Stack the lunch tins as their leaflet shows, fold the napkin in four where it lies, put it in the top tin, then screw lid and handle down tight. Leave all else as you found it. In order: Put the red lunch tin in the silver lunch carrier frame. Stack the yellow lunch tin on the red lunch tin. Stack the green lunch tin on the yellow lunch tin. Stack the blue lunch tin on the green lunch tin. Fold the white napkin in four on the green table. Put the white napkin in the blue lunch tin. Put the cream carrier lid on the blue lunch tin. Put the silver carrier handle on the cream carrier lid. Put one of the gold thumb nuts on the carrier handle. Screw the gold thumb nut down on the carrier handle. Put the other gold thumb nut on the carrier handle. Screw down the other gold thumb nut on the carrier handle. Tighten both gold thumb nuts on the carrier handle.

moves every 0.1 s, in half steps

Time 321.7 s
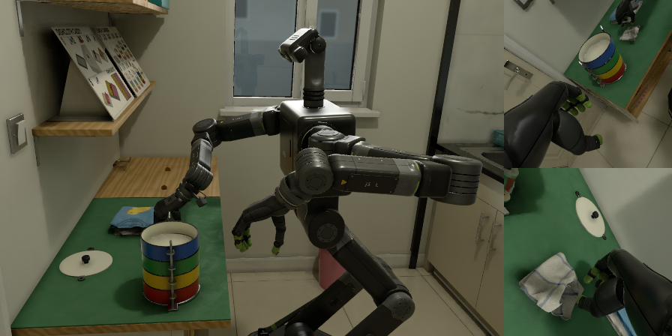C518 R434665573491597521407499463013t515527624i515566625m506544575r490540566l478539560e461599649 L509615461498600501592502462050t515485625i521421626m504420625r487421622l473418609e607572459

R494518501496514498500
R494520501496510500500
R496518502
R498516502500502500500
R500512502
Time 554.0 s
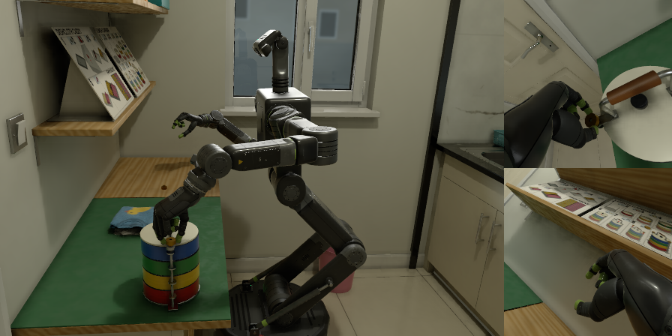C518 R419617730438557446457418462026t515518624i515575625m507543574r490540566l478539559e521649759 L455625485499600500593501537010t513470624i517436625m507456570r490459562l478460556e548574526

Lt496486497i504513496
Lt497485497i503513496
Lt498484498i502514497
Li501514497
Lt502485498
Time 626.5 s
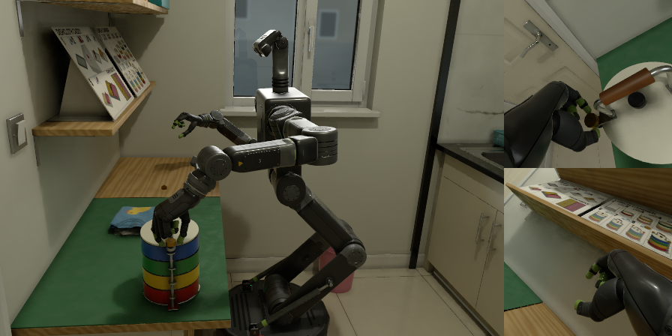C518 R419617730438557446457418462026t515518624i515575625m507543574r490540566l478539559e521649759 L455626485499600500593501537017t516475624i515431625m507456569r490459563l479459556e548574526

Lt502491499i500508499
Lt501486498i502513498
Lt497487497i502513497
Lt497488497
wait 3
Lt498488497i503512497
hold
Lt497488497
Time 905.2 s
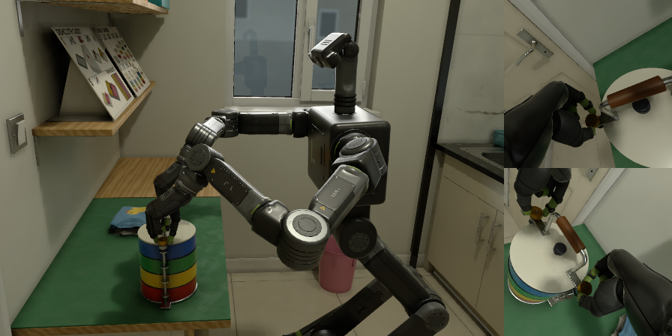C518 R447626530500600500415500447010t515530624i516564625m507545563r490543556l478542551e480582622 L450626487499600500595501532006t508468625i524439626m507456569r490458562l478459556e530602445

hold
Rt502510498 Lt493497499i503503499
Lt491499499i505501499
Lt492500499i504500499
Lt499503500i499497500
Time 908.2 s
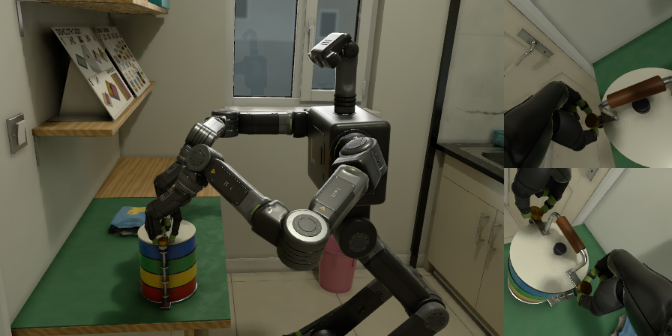C518 R447626530500600500415500447010t515530624i516564625m507545563r490543556l478542551e480582622 L450626487499600500595501532013t514473624i516434625m507456569r490458562l478459556e530602445

Lt503482495i502518495
Lt498483496i502518495
Li503517495
Lt499483495i504518494
Lt500483495
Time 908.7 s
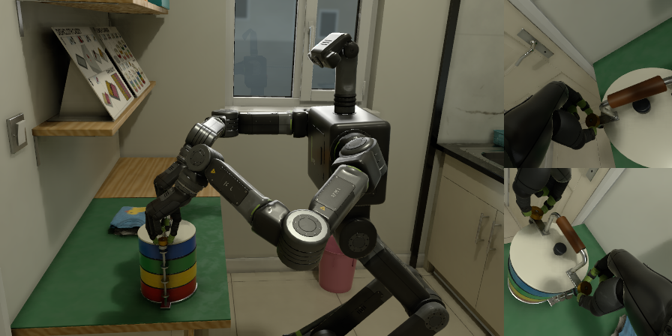C518 R447626530500600500415500447010t515530624i516564625m507545563r490543556l478542551e480582622 L450626487499600500595501532009t511470624i518436626m507456569r490458562l478459556e530602445

Lt500482495i503518494
Li502518494
Lt500481496
Li500518494
hold
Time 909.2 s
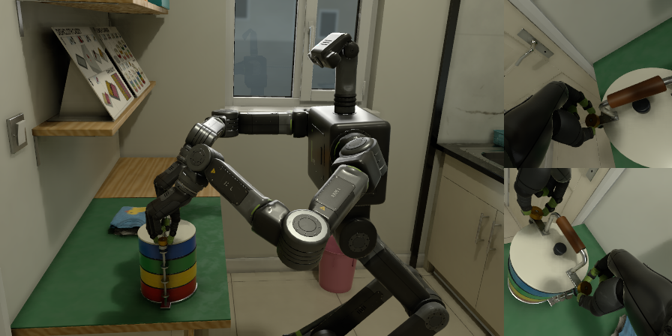C518 R447626530500600500415500447010t516530624i516564625m507545563r490543556l478542551e480582622 L450626487499600500595501532006t508468624i522438626m507456569r490458562l478459556e530602445

Lt495499500i504502500
Lt493502499i505499499
Lt494502499i504498499
Lt501504500i499496500
Lt507505500i493495500
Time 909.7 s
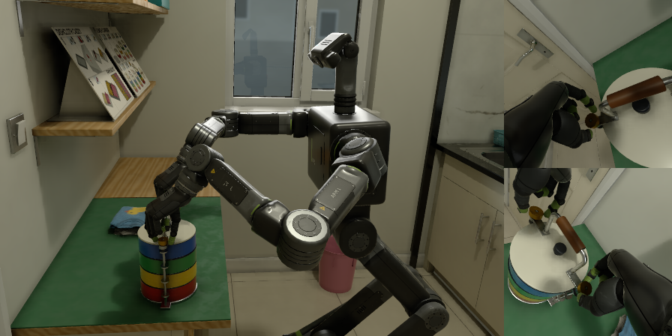C518 R447626530500600500415500447010t516530624i516564625m507545563r490543556l478542551e480582622 L450626487499600500595501532011t503472624i526435625m507456569r490458562l478459556e530602445

Lt511505500i490496500
Lt510502500i491499500
Lt506496499i495504499
Rt502510497i500491498 Lt503488498i499513498
Lt502482496i501518496
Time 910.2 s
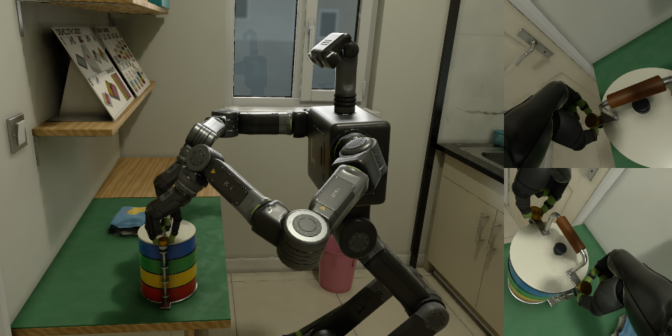C518 R447626530500600500415500447010t515530624i515565626m507545563r490543556l478542551e480582622 L450626487499600500595501532011t514472624i516435625m507456569r490458562l478459556e530602445

Lt498483495i502518495
hold
Li503517494
hold
Lt501484496i504517495
Lt500483496
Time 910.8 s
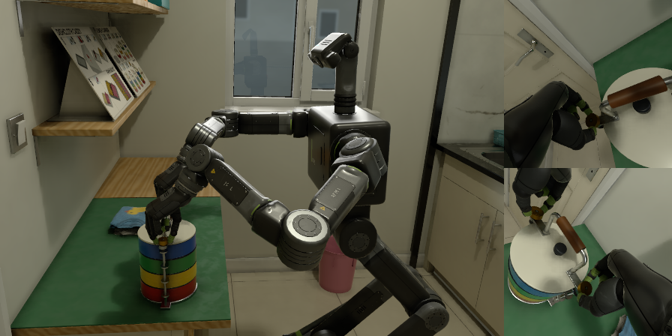C518 R447626530500600500415500447010t515530624i515565626m507545562r490543556l478542551e480582622 L450626487499600499595501532009t511470624i517436626m507456569r490458562l478459556e530602445

hold
Li502518494
Lt501483495
Lt499501500i502501500
Lt498504500i502498499
Lt498505500i503497499
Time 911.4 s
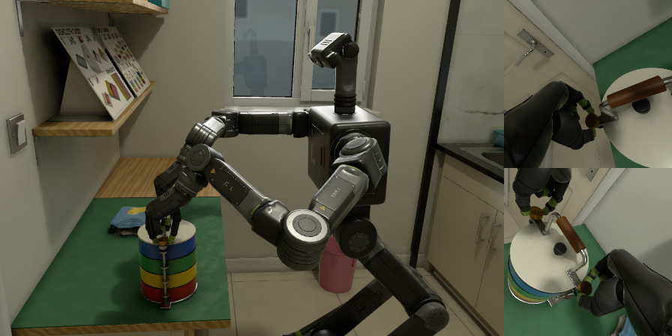C518 R447626530500600500415500447010t515530624i515565626m507545562r490543556l478542551e480582622 L450626487499600500595501532010t509471624i520435626m507456569r490458562l478459556e530602445

Lt500504500i501497500
Lt503503500i498497500
Lt505502500i495498500
Lt505501500i494499500
Lt504497500i496503500
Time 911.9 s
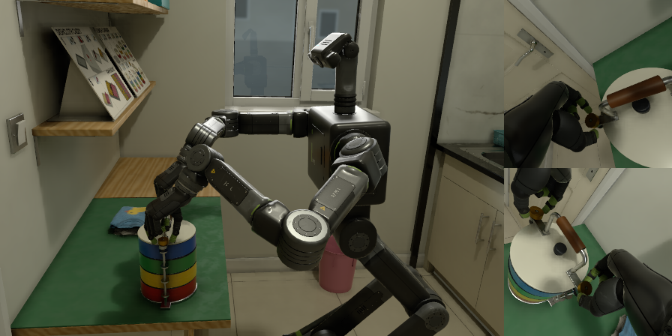C518 R447626530500600500415500447010t515530624i515565626m507545562r490543556l478542551e480582622 L450626487499600500595501532017t512476624i517432625m507456569r490458562l478459556e530602445

Lt503490498i499510498
Lt502483496i501517496
Lt502482495i502518495
Lt498483496i503518495
hold
hold
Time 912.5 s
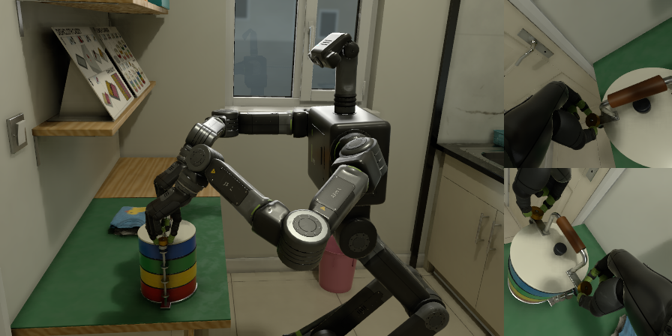C518 R447626530500600500415500447010t515530624i515565626m507545562r490543556l478542551e480582622 L450626486499600499595501532009t512470624i515436625m507456569r490458562l478459556e530602445

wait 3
Li504517494
hold
hold
Lt504490497i501511496
Lt502500499i500501499
Lt501505500i500496500
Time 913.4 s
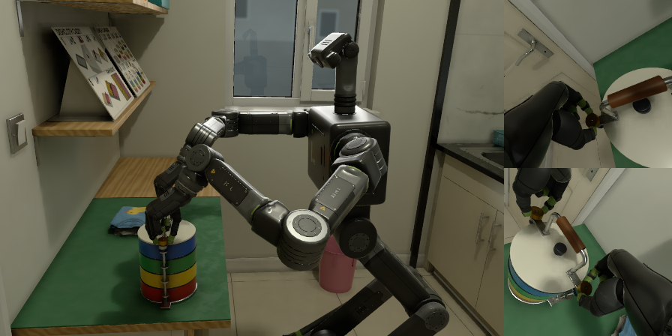C518 R447626530500600500415500447010t515530624i515565626m507545562r490543556l478542551e480582622 L450626487499600499595501532009t511470624i518436625m507456569r490458562l478459556e530602445

hold
Rt501510497i502490497 Lt501503500i499498500
Lt502502500i498499500
hold
Lt499500500i501500500
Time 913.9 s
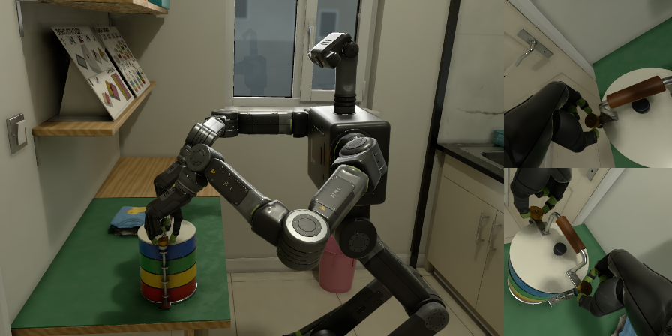C518 R447626530500600500415500447010t515530624i516564625m507545562r490543556l478542551e480582622 L450626487499600500595501531016t513475624i516432625m507456569r490458562l478459556e530602445

Lt501500501i500499500m500500503r500501502l500501501
Lt502500501i499499500m499501505r500502504l501502503
hold
Lt501501500i499498500m500500503
Lt500508502i500489502m500499509
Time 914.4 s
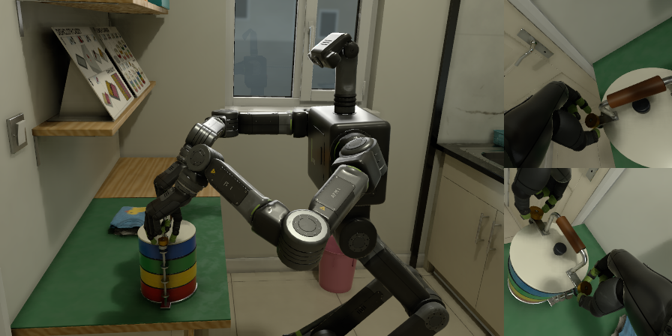C518 R447626530500600500415500447010t515530624i516564625m507545562r490543556l478542551e480582622 L450626487499600500595501532018t515476625i515430626m506457575r490460566l479461558e530602445

Lt500518502i502478502m499488533
Lt500529499i506471499m498459547l500500501
Lt501524498i506481498m499447539r500499500
Lt500518497i506488498m501452516
Lt500510498i503494499m502476503
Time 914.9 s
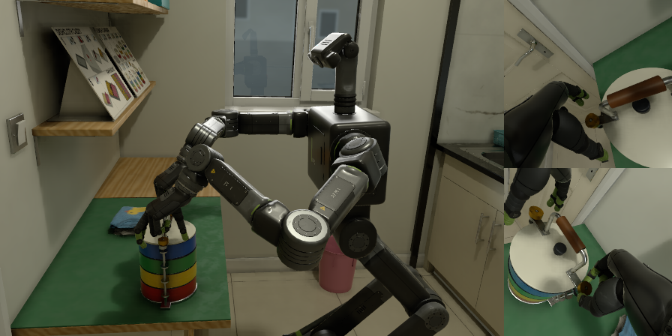C518 R447626530500600500415500447010t515530624i516564625m507545562r490543556l478542551e480582622 L450626487499600500595501532095t515509624i523398625m505401626r490460566l479461559e530602445

Li502495499m502488499
hold
L502496502500498500500t500493501i500506500m500506499
L502498502500496500500t500487502i500512501m500511500
L502498500500492500500t500485501i500512500m500512500
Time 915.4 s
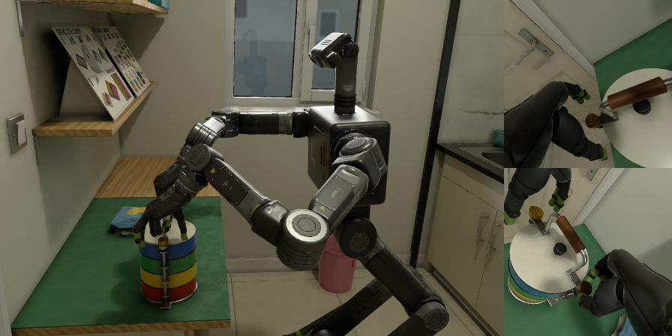C518 R447626530500600500415500447010t515530624i516564625m507545562r490543556l478542551e480582622 L450626487499600500594501533083t515503625i524405626m506404625r490460566l479461559e530602445

L502498498500490502500t500488500i500511500m500512500
L502496498500490502500t500490500i500511500m500512500
L504496500500490500500t500489500i500512500m500512500
Lt500488500i500511500m500512500
Lt500490500i500512500m500512500
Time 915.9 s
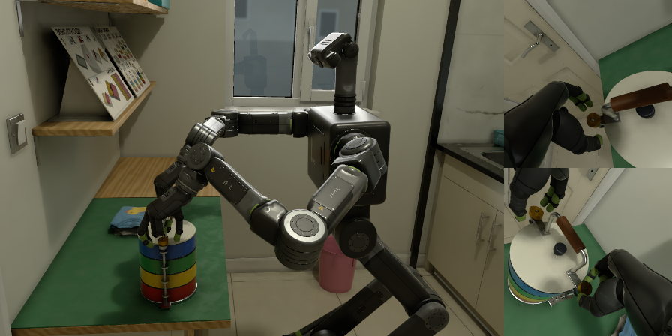C518 R447626530500600500415500447010t515530624i516564625m507545562r490543556l478542551e480582622 L450626486499600500592501540050t515486625i524421626m506420625r490460566l479461559e529603446

Lt500491500i500505500m500505500
Lt500498500i500504500m500505500
Lt500497500i500502500
Lt500495499i500505499m500504499
Lt500498500i500501500m500501500
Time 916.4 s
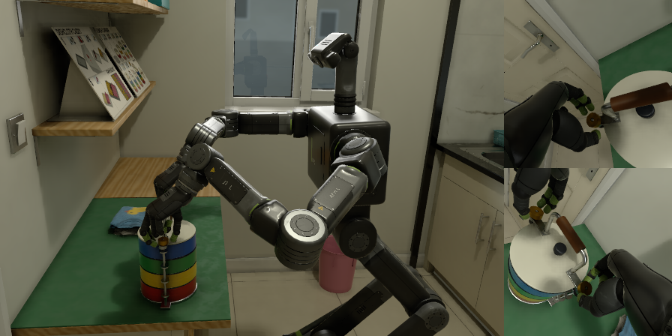C518 R447626530500600500415500447010t515530624i516564625m507545562r490543556l478542551e480582622 L450626486499600500592501540031t515477624i524431625m506430625r490460566l479461559e529603446

hold
hold
hold
L502500500
hold
L502500500
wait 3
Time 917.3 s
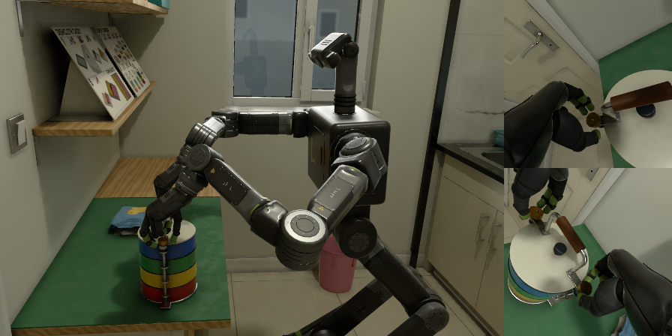C518 R447626530500600500415500447010t515530624i516564625m507545562r490543556l478542551e480582622 L450626486499600500592501540033t515477625i524430626m506429625r490460566l479461559e529603445

Lt501488500i498505500m498493500
Lt501486500
Lt501486499i499505500
Lt502482497i500506500m499498500
L500498500t502478494
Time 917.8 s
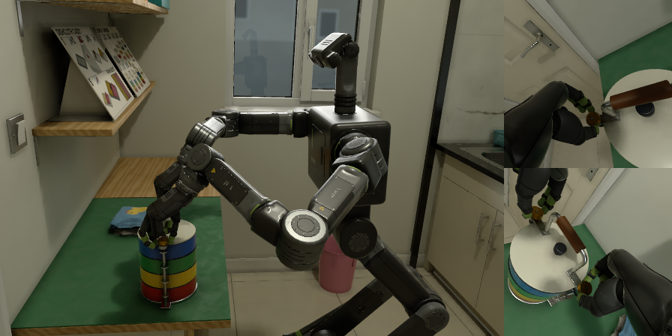C518 R447626530500600500415500447010t515530624i516565625m507545562r490543556l478542551e480582622 L450626486499600500592501540026t515469626i522434626m504423625r490460566l479461559e529603445

L500498500t502478494i500505500
Lt502478494i499506500
Lt501478493
Lt502478493
Lt502478493
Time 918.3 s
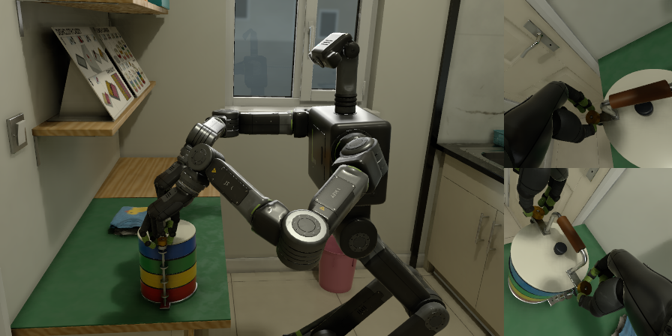C518 R447626530500600499415500447010t516530624i516564625m507545562r490543556l478542551e480582622 L451626486499600500592501540023t512465625i522432628m504422625r490460566l479461559e529603445

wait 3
Lt504487495
Lt505485494
Lt505484494
Lt506480492
Lt507476491
Lt508472489
hold
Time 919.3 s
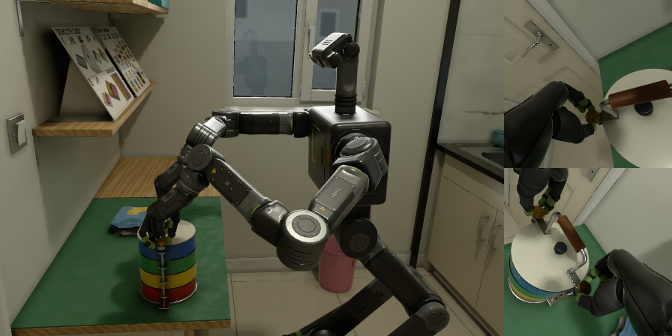C518 R447626530500600499415500447010t517530624i516564625m507545562r490543556l478542551e480582622 L450626486499600500592501540021t512463624i523430628m504422625r490460566l479461559e529603445

Lt499511500i498512497
Lt498519500i498516497
Rt498510498 Lt499517498
L503496504500500500500t499510500
Ri500493498 Lt500497501
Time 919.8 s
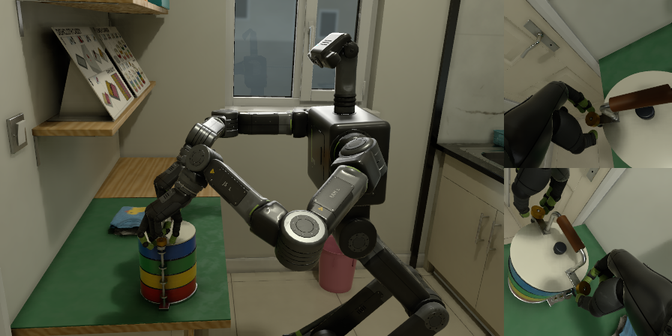C518 R447626530500600499415500447011t517529625i516563625m507545562r490543556l478542551e480582622 L449626485499600500591501540034t511477623i521435628m504422625r490460566l479461559e529603445

Lt501492501i499509497
Li499510497
Lt500495500i499510497
Lt500496500i499510497
Lt501494500
Lt502492500i499511497
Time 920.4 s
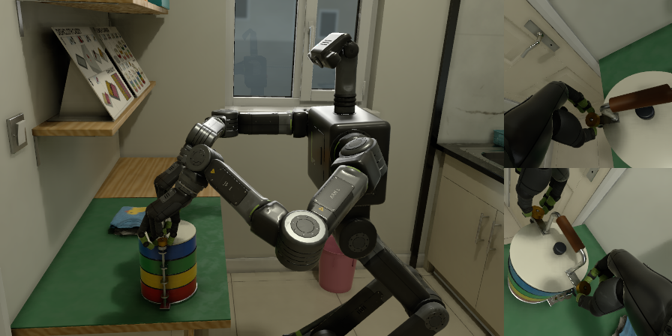C518 R447626530500600499415500447010t516529625i515564625m507545562r490543556l478542551e480582622 L450626485499600500591501540026t511470625i521435627m504422625r490460566l479461559e529603445

Lt502490499
Lt502490498
Lt503490497
Lt502496499i499504499m500504498
Lt502512502i499488501m500520487
Lt502528502i498471500m501528472
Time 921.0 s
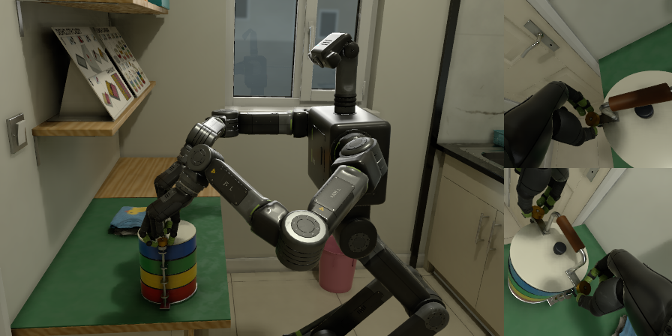C518 R447626530500600499415500447010t516529625i515564625m507545562r490543556l478542551e480582622 L450626486499600500592501540024t511470625i520432627m504430621r490460566l479461559e529603445

Lt504538499i497464497m502527459
Lt503532496i496473495m502514465
Lm501505480
Rt498510497i502491498 Lm501501492
Lm500500497
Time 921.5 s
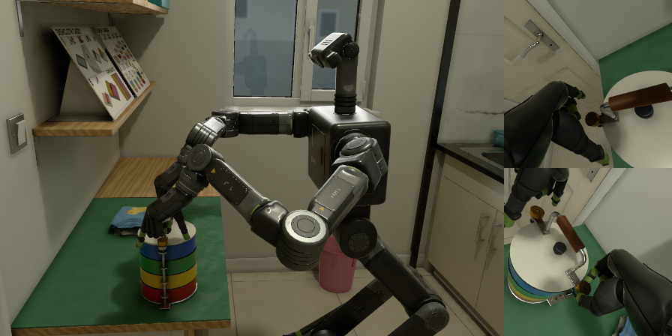C518 R447626530500600499415500447010t516530624i516564625m507545562r490543556l478542551e480582622 L450626486499600500592501540071t515512623i515394624m506457575r490460566l479461559e529603445

Lt500494501i500503501
Lt500488501i500508502
L502498502t500486500i500511501
Lt500488496i500512500
Lt500489490i500511494
Lt501488484i500513486
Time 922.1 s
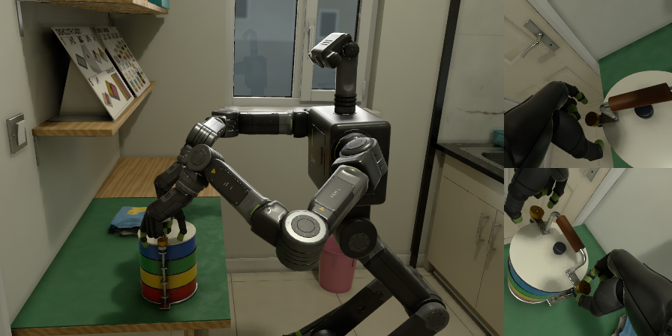C518 R447626530500600499415500447010t516529624i516564625m507545562r490543556l478542551e480582622 L450626486499600500592501540044t516492620i515411624m506456574r490460566l479461559e529603445

Lt500491487i500512484
Lt500492492i501510489
Lt500497497i501503495
Lt500496499i500502499
Lt500498499i500502499
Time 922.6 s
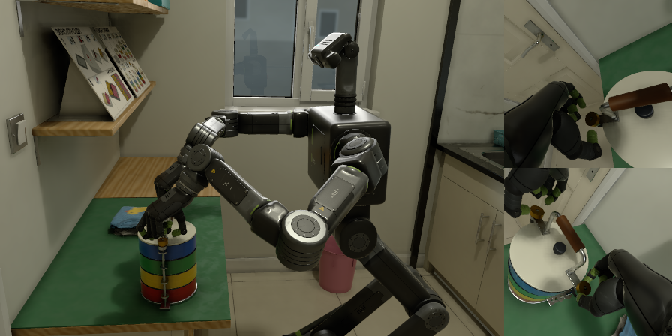C518 R447626530500600499415500447010t516529624i516564625m507545562r490543556l478542551e480582622 L450626486499600500592501540026t516481607i516425608m506456574r490460566l479461559e529603445

Lt500492498i501509497m500500498r500500498l500500499
Lt500500499i500502500m500500499r500501500l500500501
Lt501494499i501507499m500500498r500500499l500500499
Lt500502501i499497502m500500501r500500501l500500501
hold
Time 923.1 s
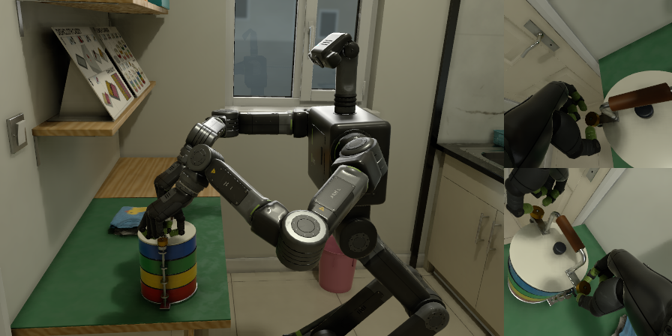C518 R447626530500600499415500447010t516529624i516564625m507545562r490543556l478542551e480582622 L450626486499600500591501540018t516476606i517430607m506456573r490460565l479461559e529603445

hold
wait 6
L502500502
L502502502500502500500
L500504502500504500500
L500506502498506500500
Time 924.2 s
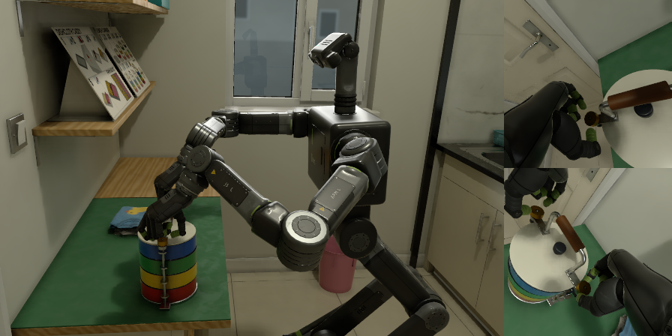C518 R447626530500600499415500447010t516529624i516564625m507545562r490543556l478542551e480582622 L450627486499600500592501539021t516478606i517428608m506456574r490460566l479461560e530603445

L498510502498506500500
L498510504500506500500
L500508504500506500500
L500506502
L502504502500502500500
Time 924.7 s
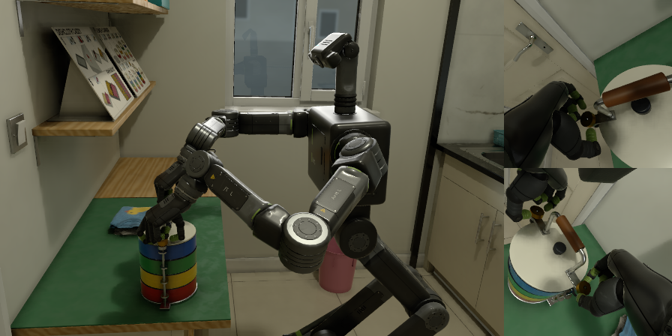C518 R447626530500600499415500447010t516529624i516564625m507545562r490543556l478542551e480582622 L449630486499600499594501534021t516478606i517428608m506456574r490460566l479461560e531604445

L502500502500502500500
hold
hold
L502498502t501495500i501505500
L504498502
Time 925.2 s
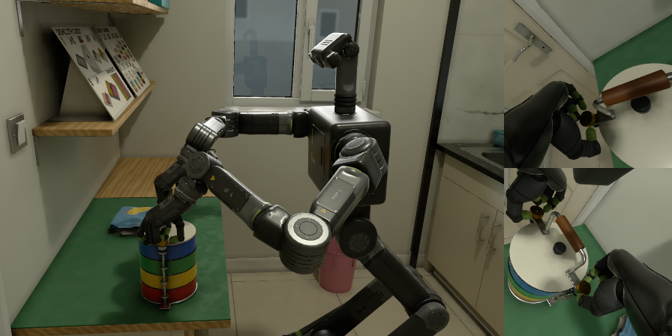C518 R447626530500600499415500447010t516529624i516564625m507545562r490543556l478542551e480582622 L449630486499600500594501534018t517476606i517430608m506456574r490460566l479461560e531604445

Li501505500
Li500505500
Lt500499500i500505500
Lt500498500i500501500
Lt500499500i500501499
Lt500497498i501506497m500500499r500500499l500500499
Lt501492497i502511495m500500497r500500497l501500497
Lt501488495i503514493
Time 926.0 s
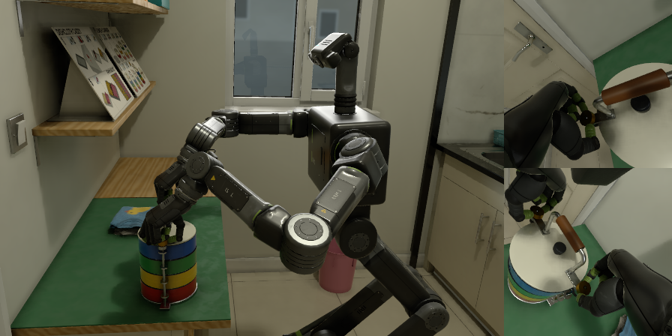C518 R447626530500600499415500447010t516529624i516564625m507545562r490543556l478542551e480582622 L450630486499600500594501534011t517472606i517435608m506456573r490460565l479461559e531604445

Lm500500497r500500497l501499497
Lt501487495i502514494m500500497r500500497l501500497
Lm500500497r500500497l500500498
Lm500500497r500500497l500500498
Li503514493m500500497r500500497l500500498
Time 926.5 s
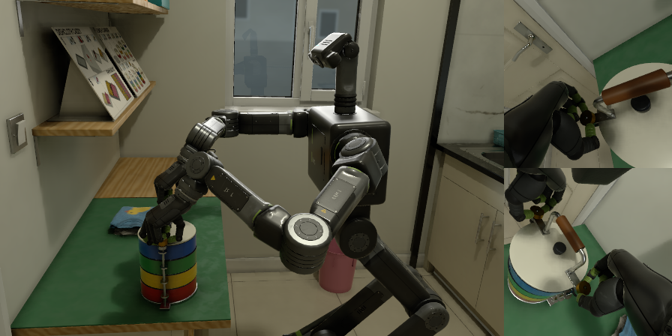C518 R447626530500600499415500447010t516529624i516564625m507545562r490543556l478542551e480582622 L450630486500600500594501534010t517471606i517436608m506456568r490460560l479461555e531604445

hold
Lm500500497r500499498l500499498
hold
hold
L502498502500506500500m500499498r499499499l500499499
